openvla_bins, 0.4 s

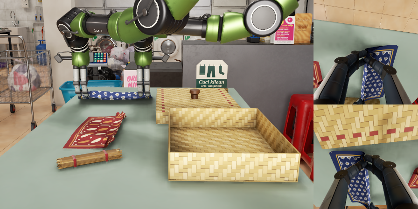R -42 -43 1139, 1 97 25, -2 25 -97, 0, tips 0 -5 146, 12 5 148, -12 4 147. L -246 -42 1142, 0 97 25, 1 -25 97, 0, tips 0 4 146, 12 -6 147, -12 -5 147. Base. Camera 1088, -1 -97 -25

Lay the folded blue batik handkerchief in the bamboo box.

128 68 112 128 128 128 0 128 128 128 128 128 128 128 128 128 128 68 113 128 128 128 1 128 128 128 128 128 128 128 128 128 128 128 128
